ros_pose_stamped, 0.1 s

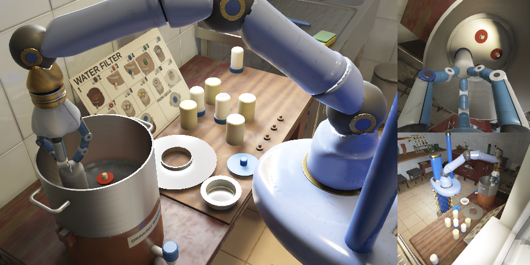R 449 432 277, 0 0 -100, -91 -42 0, 17, tips 0 -17 144, 14 8 144, -14 8 143. Base. Camera -144 671 805, 54 -57 -62, -73 -68 -1
pose: {position: {x: 0.4495, y: 0.4321, z: 0.2768}, orientation: {x: 0.843, y: -0.538, z: 0.001, w: 0.002}}
gripper: {position: 0.0170}
thumb: {thumb_x: 0.0000, thumb_y: -0.0174, thumb_z: 0.1441}
index: {index_x: 0.0137, index_y: 0.0078, index_z: 0.1436}
middle: {middle_x: -0.0142, middle_y: 0.0081, middle_z: 0.1434}
base: {forward: 0.0000, left: 0.0000, turn_left: 0.000}

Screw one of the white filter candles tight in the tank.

pose: {position: {x: 0.4495, y: 0.4322, z: 0.2725}, orientation: {x: 0.844, y: -0.537, z: 0.001, w: 0.002}}
gripper: {position: 0.0193}
thumb: {thumb_x: 0.0000, thumb_y: -0.0214, thumb_z: 0.1461}
index: {index_x: 0.0177, index_y: 0.0098, index_z: 0.1466}
middle: {middle_x: -0.0182, middle_y: 0.0111, middle_z: 0.1464}
base: {forward: 0.0000, left: 0.0001, turn_left: 0.000}
